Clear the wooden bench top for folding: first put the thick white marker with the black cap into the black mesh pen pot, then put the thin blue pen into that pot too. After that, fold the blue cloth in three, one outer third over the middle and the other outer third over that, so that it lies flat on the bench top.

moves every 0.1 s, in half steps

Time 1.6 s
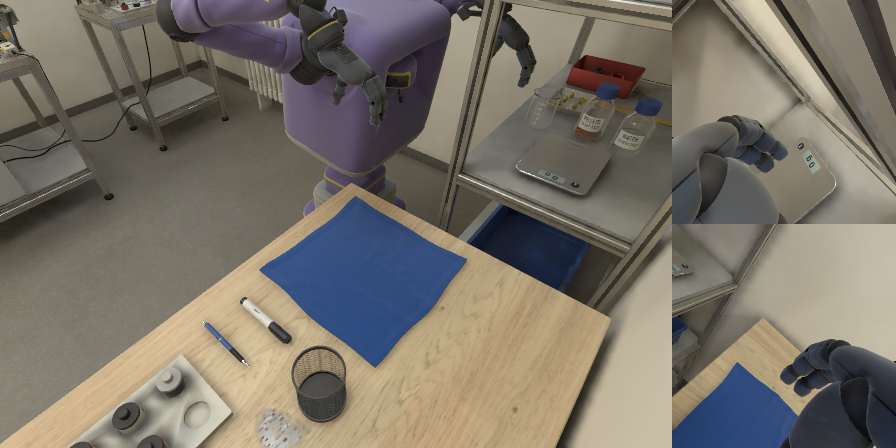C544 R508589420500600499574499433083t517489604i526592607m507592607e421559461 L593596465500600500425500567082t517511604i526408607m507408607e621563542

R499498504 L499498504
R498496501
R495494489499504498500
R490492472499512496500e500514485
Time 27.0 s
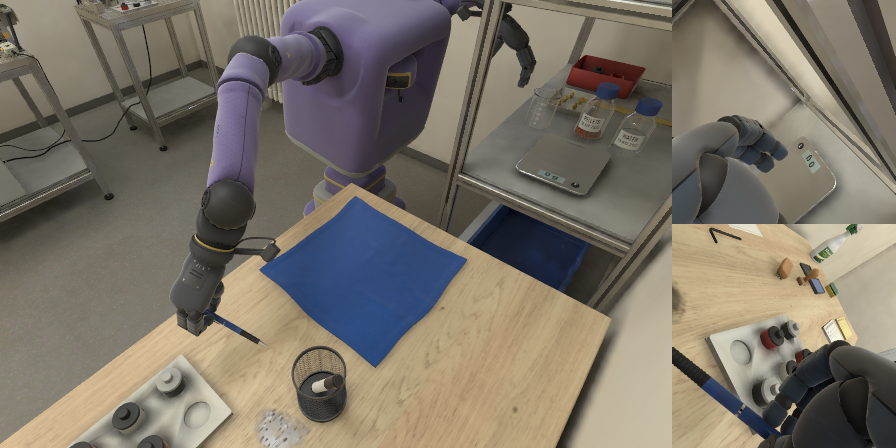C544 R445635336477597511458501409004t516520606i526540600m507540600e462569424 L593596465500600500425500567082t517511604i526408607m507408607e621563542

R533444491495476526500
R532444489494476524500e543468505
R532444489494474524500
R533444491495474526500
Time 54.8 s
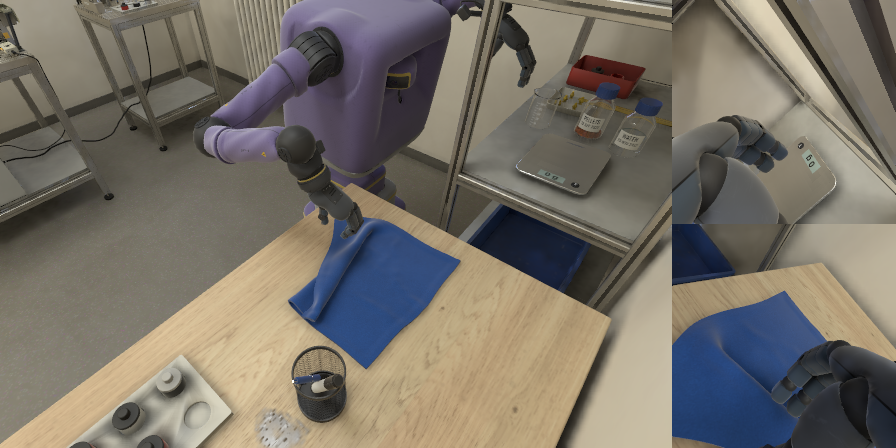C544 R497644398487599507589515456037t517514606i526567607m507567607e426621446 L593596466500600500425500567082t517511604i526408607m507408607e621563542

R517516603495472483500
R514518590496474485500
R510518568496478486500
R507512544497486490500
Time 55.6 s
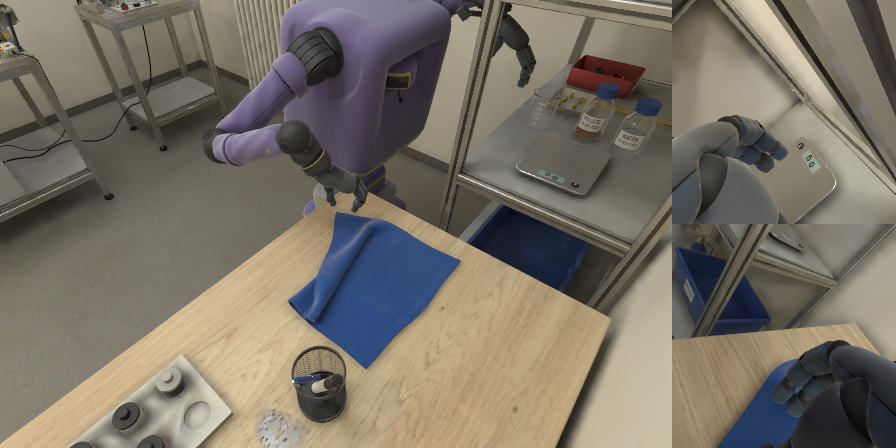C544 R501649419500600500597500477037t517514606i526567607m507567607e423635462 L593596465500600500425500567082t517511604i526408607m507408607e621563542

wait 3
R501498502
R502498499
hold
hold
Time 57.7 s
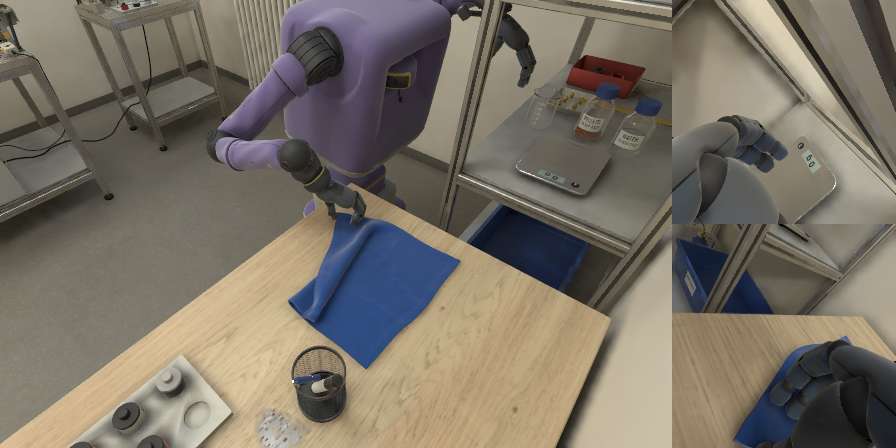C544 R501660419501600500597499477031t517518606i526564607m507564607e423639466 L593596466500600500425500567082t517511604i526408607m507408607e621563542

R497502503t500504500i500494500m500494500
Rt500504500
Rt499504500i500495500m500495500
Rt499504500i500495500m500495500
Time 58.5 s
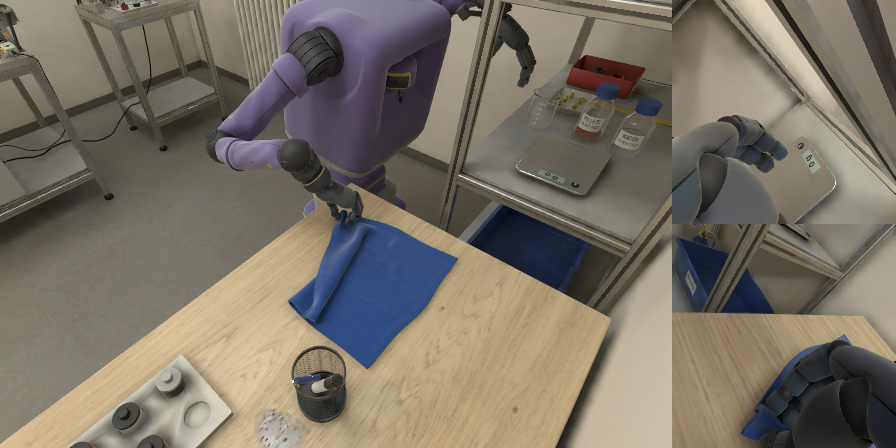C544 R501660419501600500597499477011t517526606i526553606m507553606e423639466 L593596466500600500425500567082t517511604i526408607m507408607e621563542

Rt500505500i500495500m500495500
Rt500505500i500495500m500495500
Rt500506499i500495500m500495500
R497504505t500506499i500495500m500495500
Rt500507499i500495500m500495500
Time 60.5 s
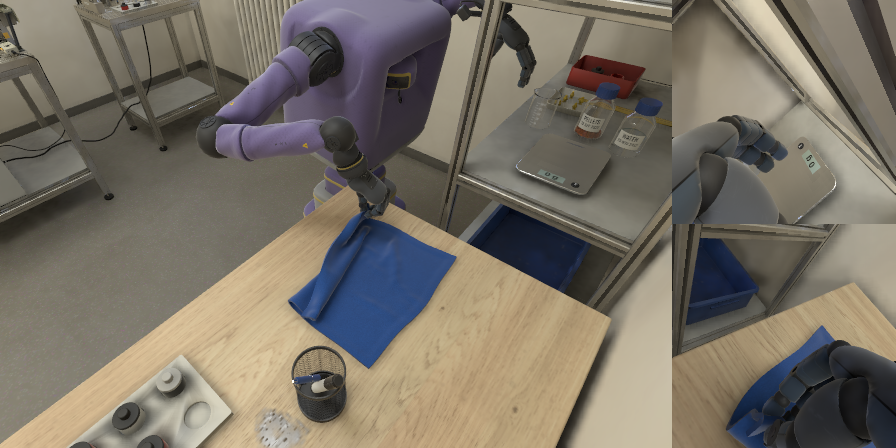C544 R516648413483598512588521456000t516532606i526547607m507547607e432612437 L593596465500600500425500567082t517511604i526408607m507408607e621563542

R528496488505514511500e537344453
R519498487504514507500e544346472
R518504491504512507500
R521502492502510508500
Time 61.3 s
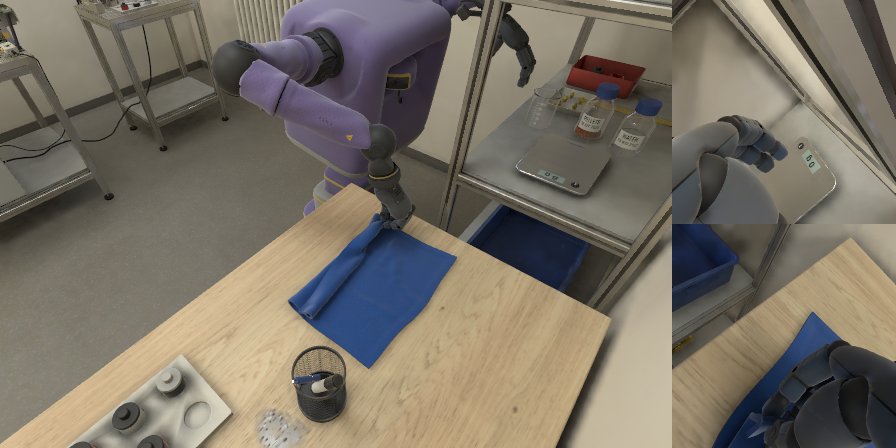C544 R528652407472593524573537442000t515532606i526547607m507547607e456571425 L593596466500600500425500567082t517511604i526408607m507408607e621563542

R528528490505512509500
R519520493504508507500
R510512497501506504500
R504504501
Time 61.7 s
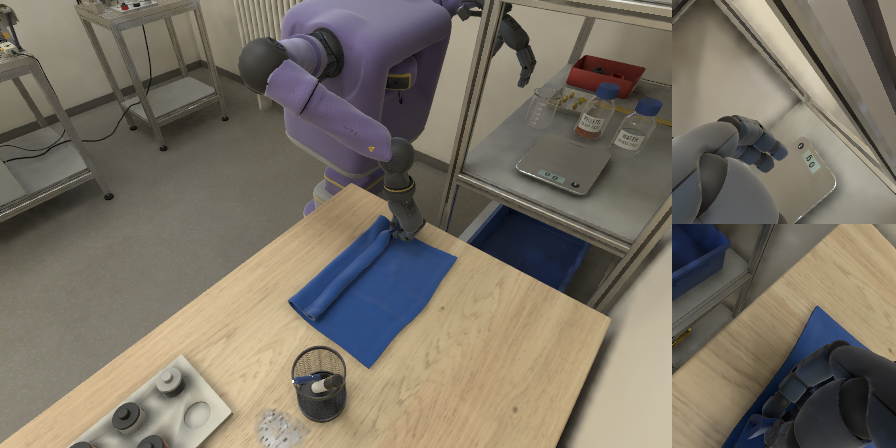C544 R533657405469590529567543439000t515532606i526547607m507547607e467570423 L593596465500600500425500567082t517511604i526408607m507408607e621563542

hold
R499496502500500500500
hold
hold
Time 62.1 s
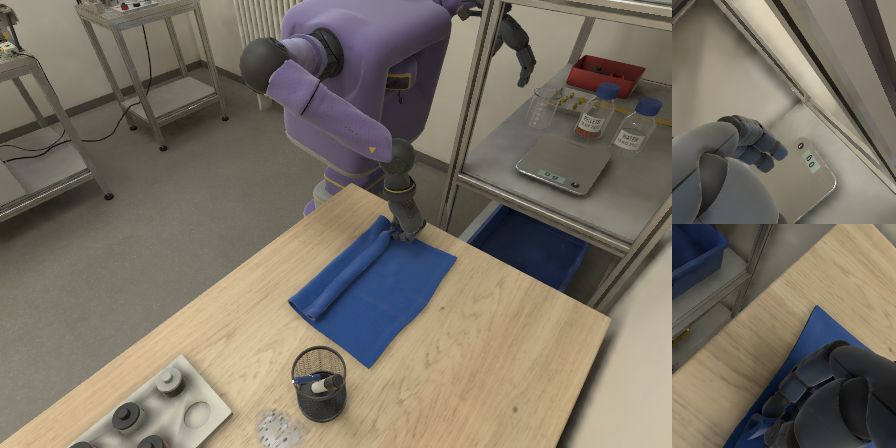C544 R533657405469590529566543439000t515532606i526547607m507547607e467570423 L593596466500600500425500567082t517511604i526408607m507408607e621563542

Rt505526488i500484491m500492496
Rt503510495i500497496m500502498
Rt502491500i500513500m500511500
Rt502482500i500518500m500515500
Rt501479500i500519500m500516500
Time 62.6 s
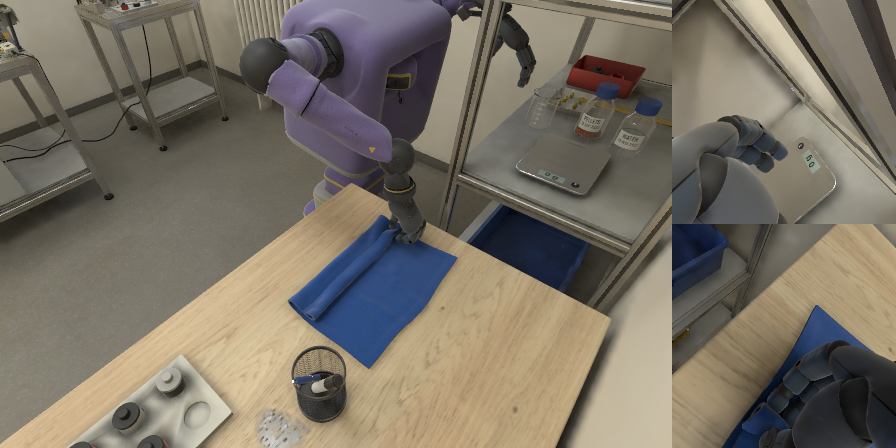C544 R533657405469590529566543439021t517522606i526559606m507559606e467570423 L593596465500600500425500567082t517511604i526408607m507408607e621563542

Rt500486500i500512500m500512500
Rt500495500i500506500m500506500
Ri500504501
Rm500503501
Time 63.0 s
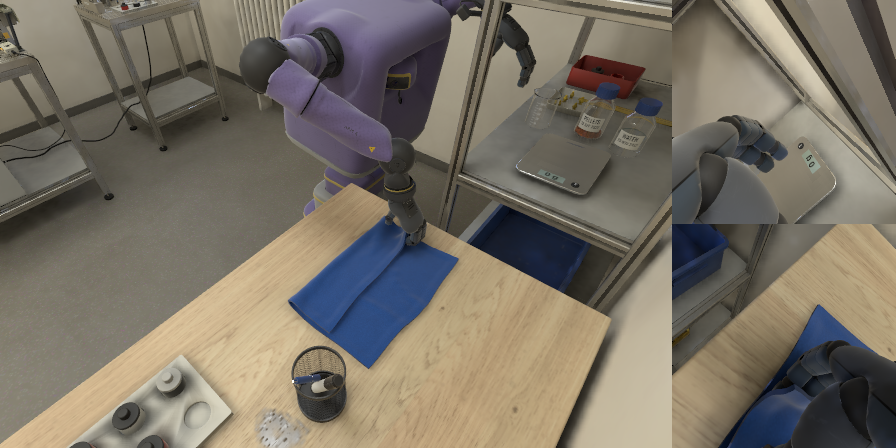C544 R533657405469590529566543439037t517513606i526566606m507566606e467570423 L593596466500600500425500567082t517511604i526408607m507408607e621563542

hold
Ri500503501
hold
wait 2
R499490502i500503501m500503501
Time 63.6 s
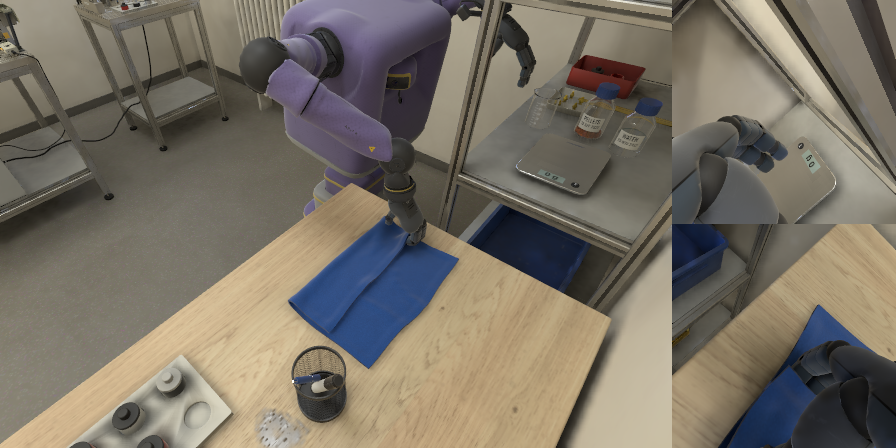C544 R533657405469590529566543439037t517514606i526566606m507566606e467570423 L593596466500600500425500567082t517511604i526408607m507408607e621564542

R499470502
R489460497495500495500i500502500m500502500
R471468485486500485500i500499500m500499500
R455482479480500478500i500498499m500498499
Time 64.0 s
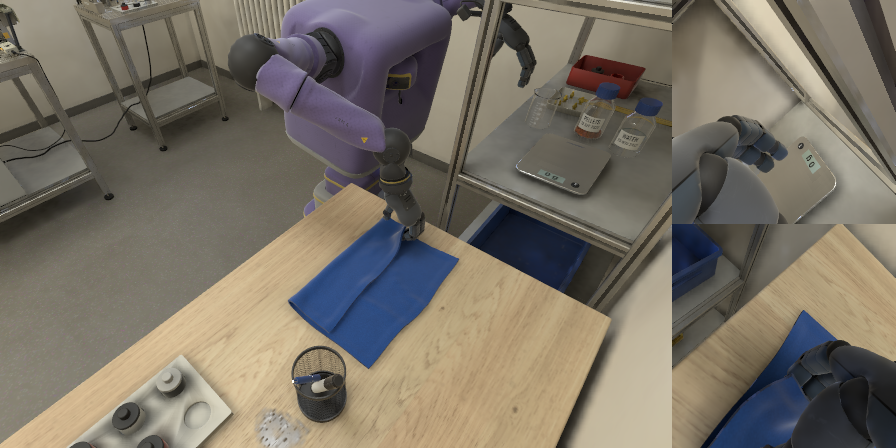C544 R530651403473593525568536437040t517514606i526569607m507569607e459570425 L593596466500600500425500567082t517511604i526408607m507408607e621563542

R450490474477500475500
R455494477479500477500
R469496485485500481500
R488498495488498487500e453598517
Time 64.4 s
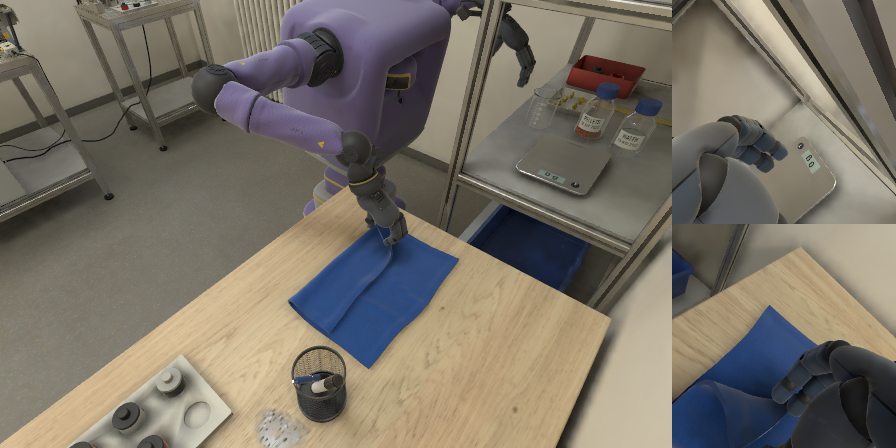C544 R521650397490599511572514433038t517514606i526567606m507567606e438587431 L593596466500600500425500567082t517511604i526408607m507408607e621564542

R486496493489498490500e463622522
R473496491489500490500e468618534
R463498487489502489500e470602543
R462496481483502482500
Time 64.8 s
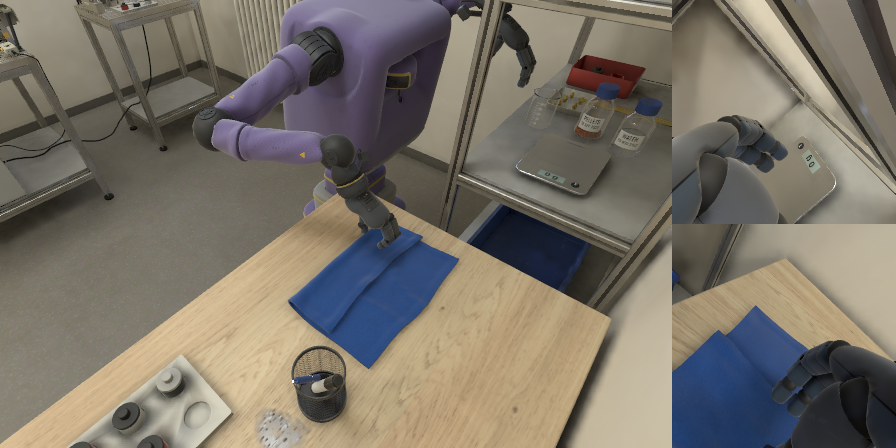C544 R517650394498600502573503432038t517514606i526567606m507567606e431612438 L593596466500600500425500567082t517511604i526408607m507408607e621563542

R456496475477502475500
R449498472474500474500
R454502475477500477500
R473518482486500487500
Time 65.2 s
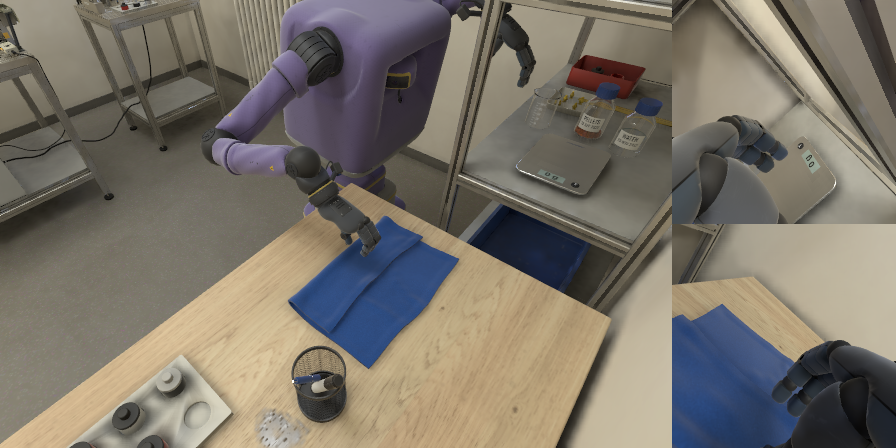C544 R507650387517597485571478433038t517514606i526567606m507567606e426631454 L593596466500600500425500567082t517511604i526408607m507408607e621563542

R497528488495500495500
R513526488
R519514485
R519500476
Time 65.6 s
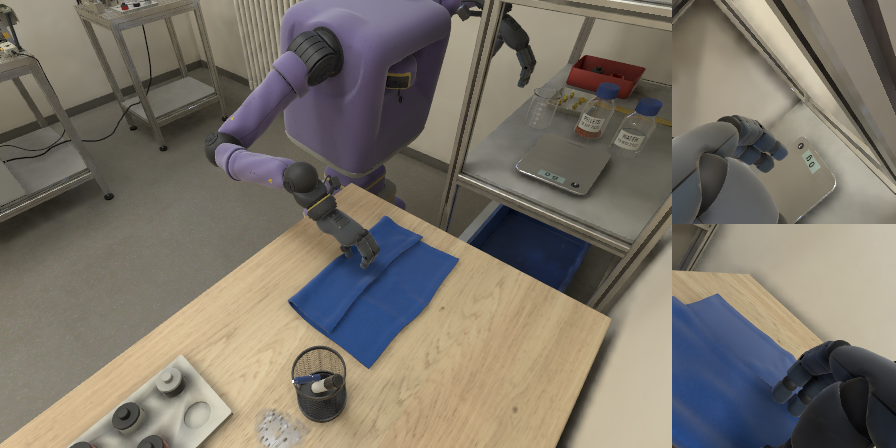C544 R508656384519597483570475434038t517514606i526567606m507567606e427633453 L593596465500600500425500567082t517511604i526408607m507408607e621563542

R518490468
R512484461
R505482457
R493484450
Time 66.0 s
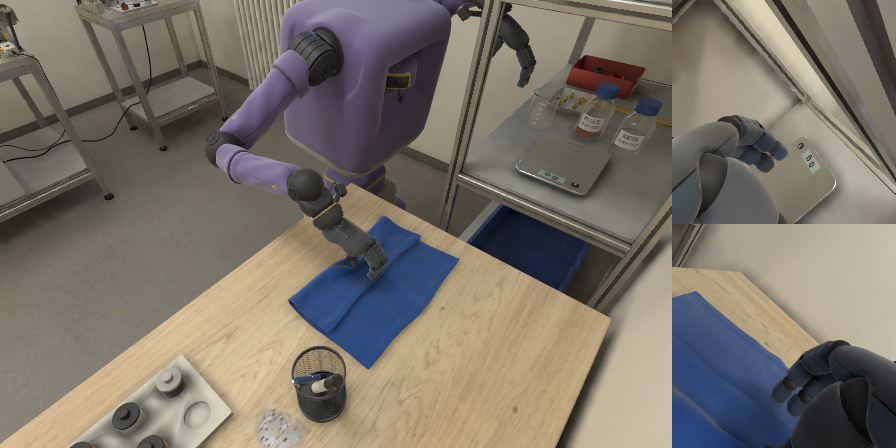C544 R511654375519597483571475434038t517514606i526567606m507567606e430628446 L593596465500600500425500567082t517511604i526408607m507408607e621563542

R481490445
R474494441
R471496439
R471492437
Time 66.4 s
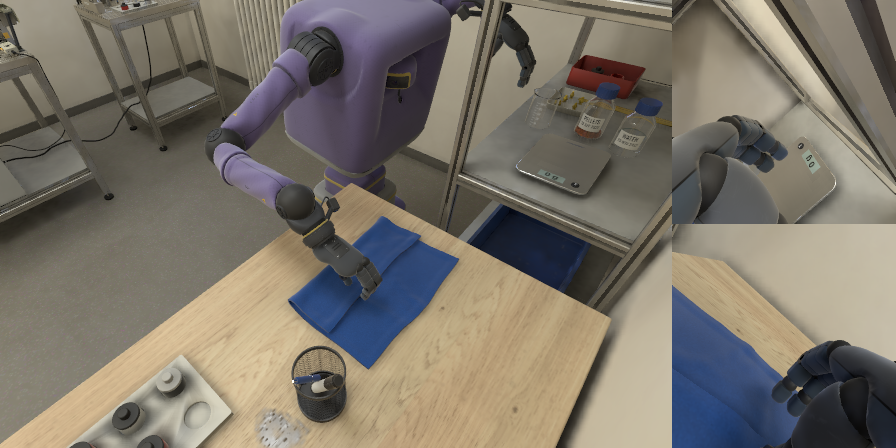C544 R506653362519597483571475434038t517514606i526567606m507567606e433623440 L593596465500600500425500567082t517511604i526408607m507408607e621563542

R475486438
R486472446
R494462456
R498472478498500501500e518484481
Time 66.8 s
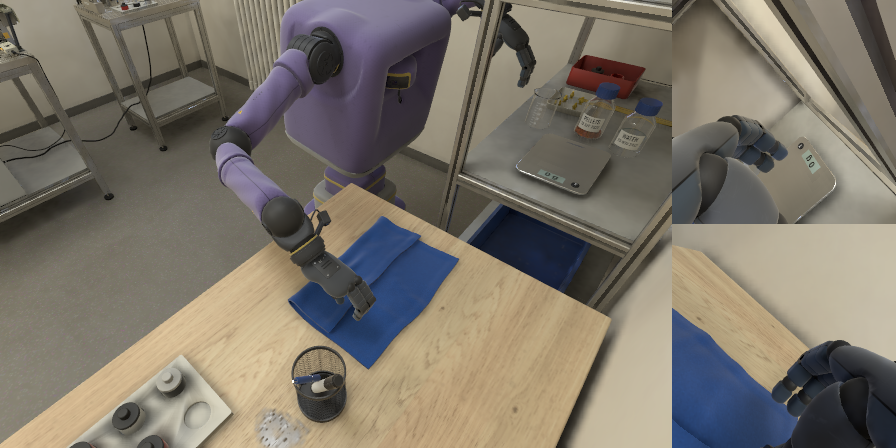C544 R503648349519597483570475434038t517514606i526567606m507567606e439619434 L593596465500600500425500567082t517511604i526408607m507408607e621563542

R499488496
hold
hold
R502498499501504502500
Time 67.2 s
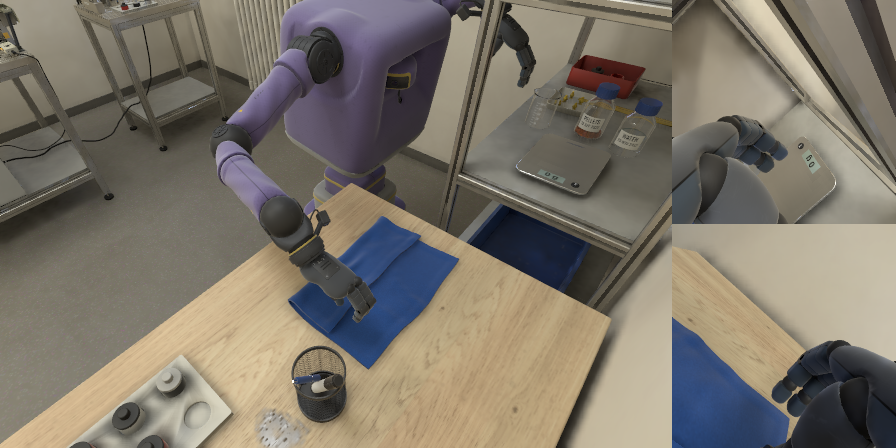C544 R502647348519597483571474434038t517514606i526567606m507567606e439617433 L593596466500600500425500567082t517511604i526408607m507408607e621563542

R506498492503506503500
R510496483508512506500
R516496473513516511500
R520498466514520513500
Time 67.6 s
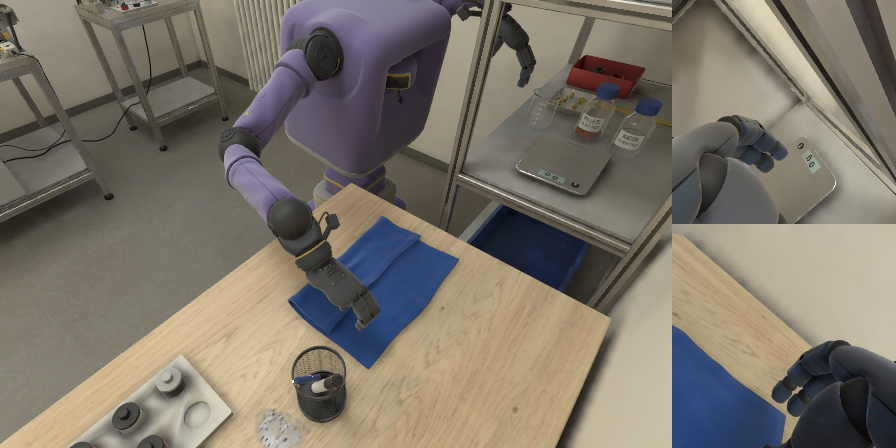C544 R504647344513598487566482427038t517514606i526567606m507567606e446618429 L593596466500600500425500567082t517511604i526408607m507408607e621563542

R521500463514522515500
R520502466514522515500
R519504470511520511500
R511502480506514509500
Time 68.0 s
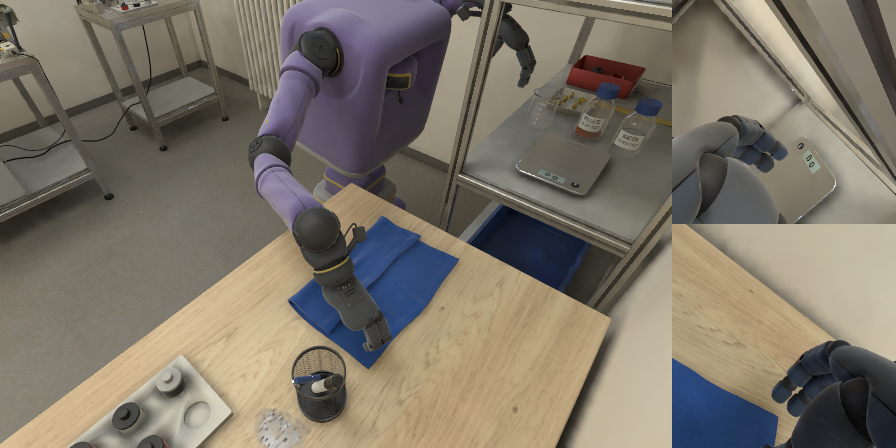C544 R508649336502600498554497416038t517514606i526567606m507567606e463618422 L593596465500600500425500567082t517511604i526408607m507408607e621563542

R506500490503508505500
R501498498
hold
R501496504500500500500
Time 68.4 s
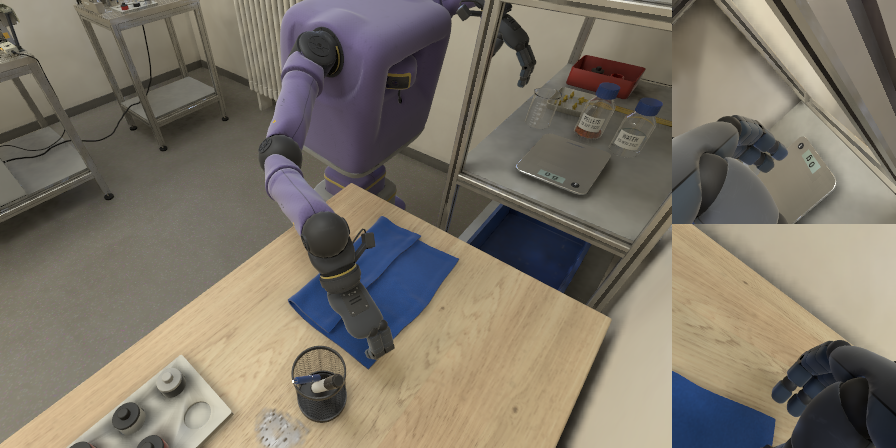C544 R508650334500600500551500414038t517514606i526567606m507567606e467617421 L593596466500600500425500567082t517511604i526408607m507408607e621563542

R501496504
hold
R499500504
R503520503
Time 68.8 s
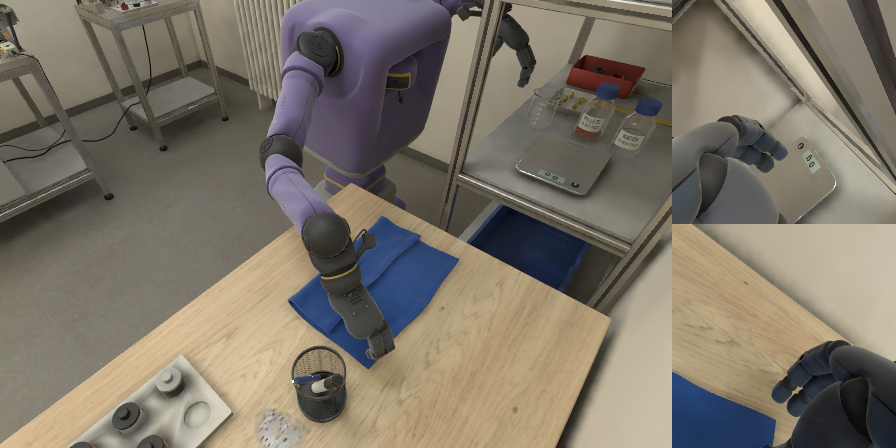C544 R509650334500600500551500414038t517514606i526567606m507567606e468617421 L593596466500600500425500567082t517511604i526408607m507408607e621563542

R504540501500498500500
R504544501
R503534503
R502520506
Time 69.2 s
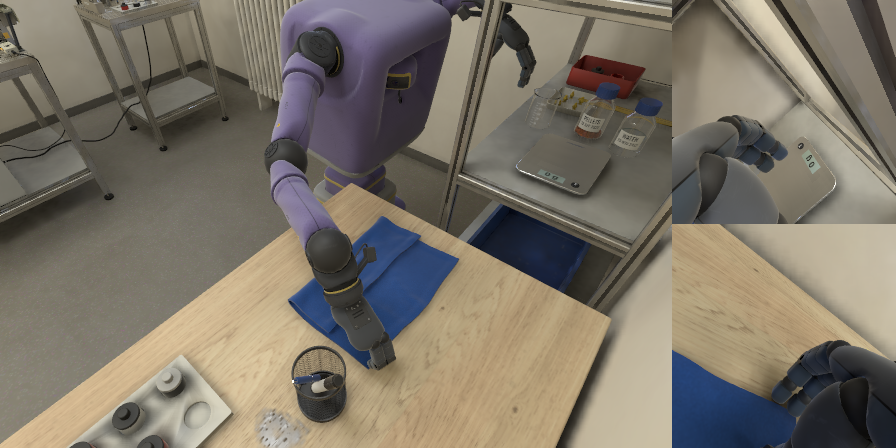C544 R510659333500600500552500414038t517514606i526567606m507567606e470620421 L593596465500600500425500567082t517511604i526408607m507408607e621563542

R499508504
R499510504
hold
Rt500501500
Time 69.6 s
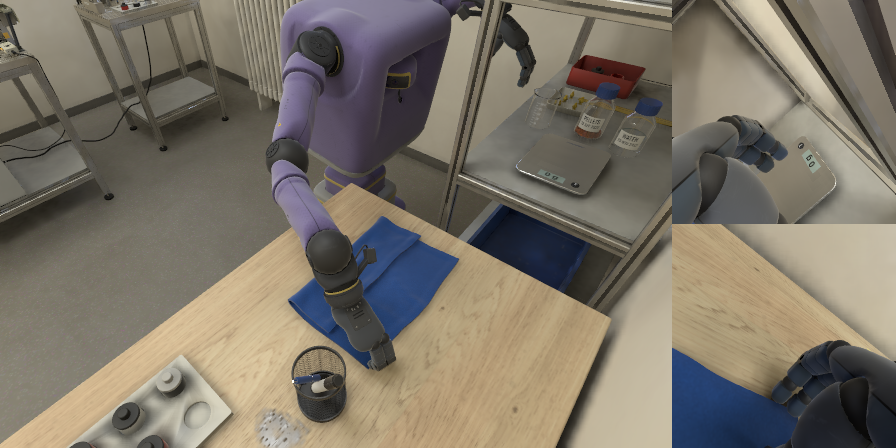C544 R510659333500600500552500414038t517513606i526566606m507566606e471620421 L593596466500600500425500567082t517511604i526408607m507408607e621563542

Rm500500501
Rt500505500i500496501m500496501
R497508505i500496500
R497506505i500495500m500495500
R497506505t500506500i500495500m500495500
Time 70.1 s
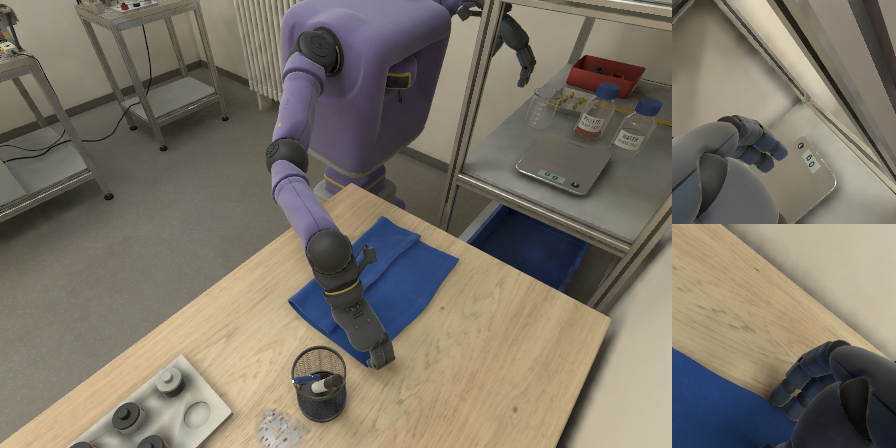C544 R510659333500600500552500414032t516515606i526562607m507562607e471620421 L593596466500600500425500567082t517511604i526408607m507408607e621563542

Ri500495500m500495500
R499504504t500506500i500495500m500495500
Rt500506500i500495500m500495500
Rt500506500i500495500m500495500
